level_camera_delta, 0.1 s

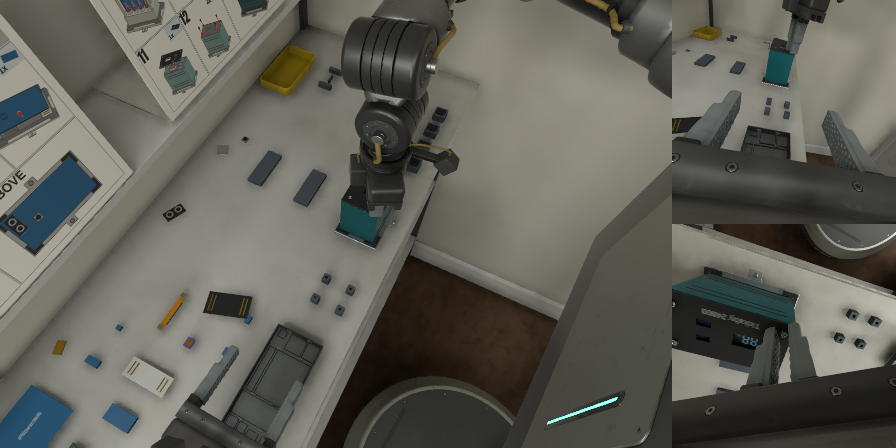R 77 619 405, 0 100 2, 5 2 -100, 11. L -79 602 137, 45 14 88, 89 0 -46, 84. Base. Camera 1585, 2 86 51, 100 -2 0

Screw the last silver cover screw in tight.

R500500500500498500509 L500500500 B500500500
